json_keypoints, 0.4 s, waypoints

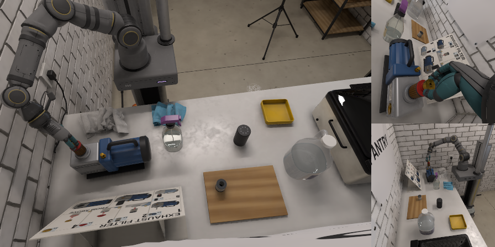R 489 -220 230, 0 0 -100, 71 71 0, 21, tips 13 22 104, 18 56 106, 3 55 105. Base. Camera 879 139 923, -51 6 -86, 14 99 -2
{"arm": {"points": [488.7, -219.9, 349.8, 474.7, -234.6, 229.7, 503.6, -205.7, 229.8], "thumb": [13.0, 22.0, 104.2], "index": [18.3, 56.1, 105.6], "middle": [3.1, 54.9, 104.9]}, "base": [0.0, 0.0, 0.000]}

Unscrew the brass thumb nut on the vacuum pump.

{"arm": {"points": [489.7, -219.6, 349.4, 488.7, -232.9, 229.4, 490.3, -206.6, 229.4], "thumb": [13.1, 26.5, 103.2], "index": [17.8, 52.1, 104.6], "middle": [3.1, 53.3, 104.4]}, "base": [-0.1, 0.0, 0.000]}
